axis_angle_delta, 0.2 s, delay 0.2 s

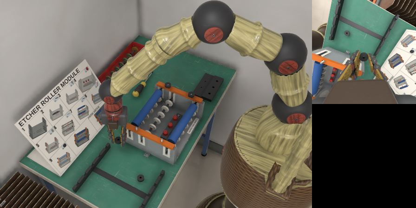R 576 244 153, 0 0 -100, 90 44 0, 27. Base. Camera 95 818 1232, 31 -57 -76, -88 -48 0

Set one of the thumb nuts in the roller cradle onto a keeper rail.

position: -0.6 -2.1 2.0; rotation: 0.00 0.00 1.00 16.0; gripper: 1.8
base: 0.0 0.0 0.0
